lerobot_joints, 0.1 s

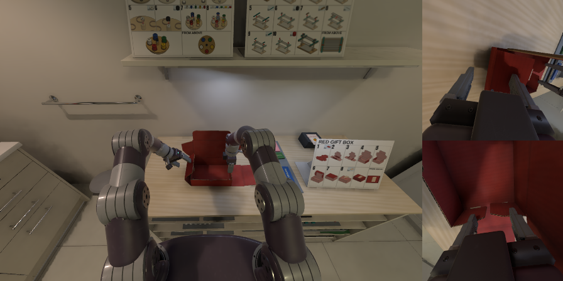R joints -9 50 13 75 -1 42 -81, 544 -116 87, 1 -1 -100, 100 1 1, 69. L joints 11 46 17 80 49 43 -47, 555 167 105, 18 -49 -85, -1 -87 50, 77. Torso joints 700. Base. Camera 23 2 801, 72 -1 -69, -1 -100 0
{"right_j1.pos": -8.7, "right_j2.pos": 49.6, "right_j3.pos": 13.4, "right_j4.pos": 74.7, "right_j5.pos": -0.7, "right_j6.pos": 41.7, "right_j7.pos": -81.4, "right_grip.pos": 74, "left_j1.pos": 10.8, "left_j2.pos": 46.5, "left_j3.pos": 17.0, "left_j4.pos": 79.7, "left_j5.pos": 49.4, "left_j6.pos": 42.8, "left_j7.pos": -47.4, "left_grip.pos": 82, "t1.pos": 700.2, "forward.pos": 0.0, "left.pos": 0.0, "turn_left.pos": 0.0}

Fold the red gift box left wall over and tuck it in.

{"right_j1.pos": -8.6, "right_j2.pos": 50.6, "right_j3.pos": 13.7, "right_j4.pos": 74.3, "right_j5.pos": -0.3, "right_j6.pos": 41.2, "right_j7.pos": -81.6, "right_grip.pos": 75, "left_j1.pos": 6.1, "left_j2.pos": 47.0, "left_j3.pos": 18.4, "left_j4.pos": 79.7, "left_j5.pos": 52.5, "left_j6.pos": 39.9, "left_j7.pos": -47.1, "left_grip.pos": 70, "t1.pos": 699.4, "forward.pos": 0.0, "left.pos": 0.0, "turn_left.pos": 0.0}
